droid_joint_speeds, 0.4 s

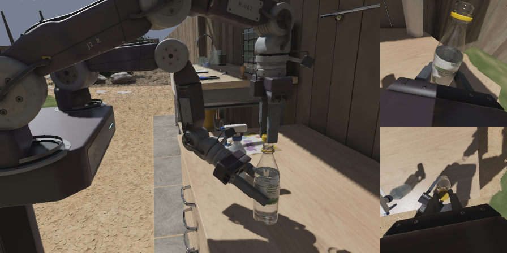R joints -16 57 48 0 75 -165, 550 -49 237, -1 0 -100, 1 -100 0, 30. L joints -11 77 98 142 62 3, 555 -55 78, 61 -68 -41, -74 -67 0, 59. Torso joints 555. Camera 290 -627 452, 11 95 -29, 99 -13 -5

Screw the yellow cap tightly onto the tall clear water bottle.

[0.00, 0.03, 0.10, 0.00, -0.12, 0.00, 1.00, 0.00, 0.00, 0.00, 0.00, 0.00, 0.00, 0.56, 0.000]
